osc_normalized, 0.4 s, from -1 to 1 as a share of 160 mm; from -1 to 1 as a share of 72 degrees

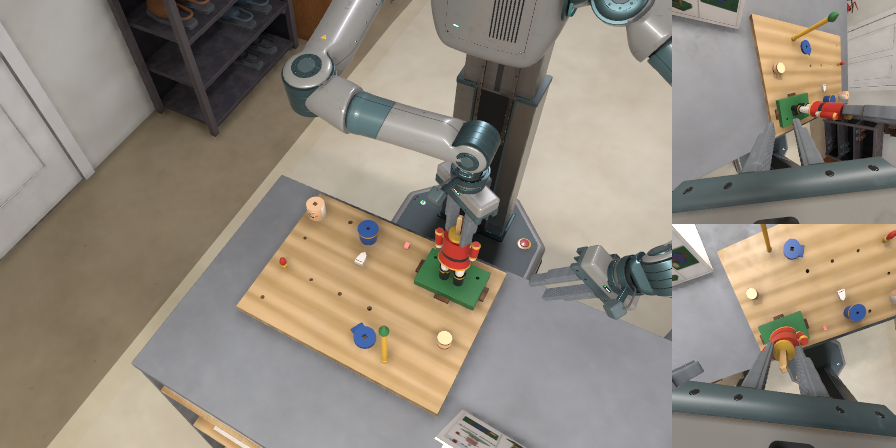R 517 132 1076, 1 -1 -100, -48 -88 1, 37. L 538 324 1042, 0 -64 -77, 0 -77 64, 33. Base. Camera 1194 330 2101, -46 -34 -82, -51 86 -7

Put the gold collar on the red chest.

[-0.001, -0.002, -0.015, 0.000, 0.000, 0.000, 0.57, -0.001, -0.003, -0.002, 0.000, 0.000, 0.000, 0.49, 0.000, 0.000, 0.000]
